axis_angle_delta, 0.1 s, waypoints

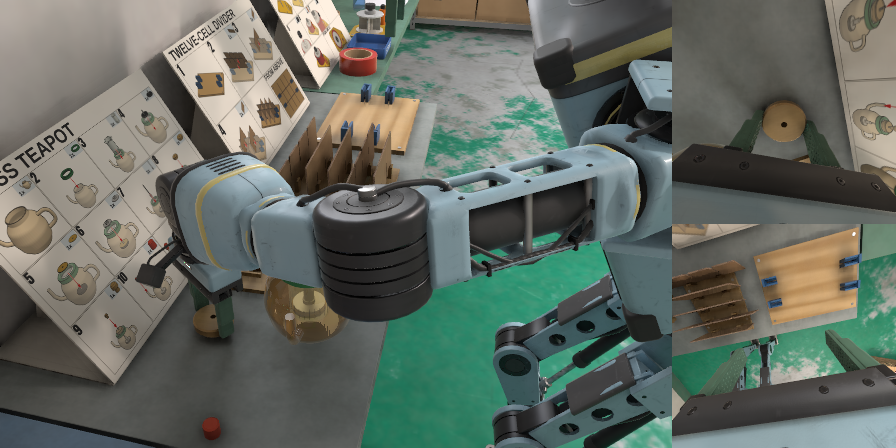R 434 -342 1073, 0 0 -100, 0 -100 0, 110. L 592 286 821, 0 0 -100, 81 -58 0, 56. Base. Camera 283 830 1409, 19 -79 -58, -97 -23 0

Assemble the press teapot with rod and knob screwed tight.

left position: 0.0 0.0 0.6; rotation: -0.36 0.93 -0.04 0.5; gripper: 5.0
base: 0.1 -0.1 0.0
